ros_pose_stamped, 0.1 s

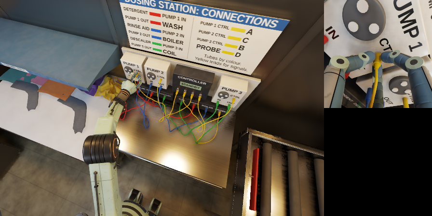R 739 276 1153, 99 5 -10, 10 -84 53, 12, tips 0 -14 146, 11 7 146, -14 6 147. Base. Camera 199 -141 1909, 44 20 -88, 38 -93 -2
pose: {position: {x: 0.7389, y: 0.2764, z: 1.1526}, orientation: {x: 0.708, y: 0.225, z: 0.647, w: 0.171}}
gripper: {position: 0.0124}
thumb: {thumb_x: 0.0000, thumb_y: -0.0141, thumb_z: 0.1459}
index: {index_x: 0.0113, index_y: 0.0071, index_z: 0.1455}
middle: {middle_x: -0.0137, middle_y: 0.0064, middle_z: 0.1465}
base: {forward: 0.0000, left: 0.0000, turn_left: 0.000}

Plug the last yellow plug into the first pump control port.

pose: {position: {x: 0.7331, y: 0.2767, z: 1.1656}, orientation: {x: 0.708, y: 0.225, z: 0.648, w: 0.171}}
gripper: {position: 0.0268}
thumb: {thumb_x: 0.0000, thumb_y: -0.0215, thumb_z: 0.1469}
index: {index_x: 0.0186, index_y: 0.0105, index_z: 0.1470}
middle: {middle_x: -0.0188, middle_y: 0.0114, middle_z: 0.1465}
base: {forward: 0.0001, left: 0.0000, turn_left: 0.000}
